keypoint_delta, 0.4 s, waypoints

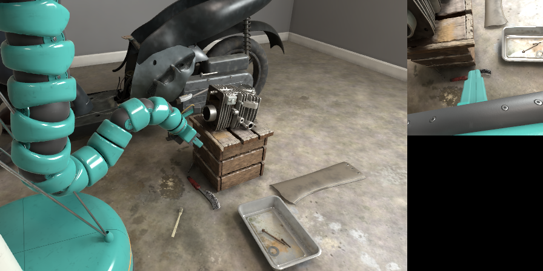R -18 560 820, 51 79 35, 57 0 -82, 0. Camera 884, 0 54 84, 100 0 0

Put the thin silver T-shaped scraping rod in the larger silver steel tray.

R487496510503499499503499499
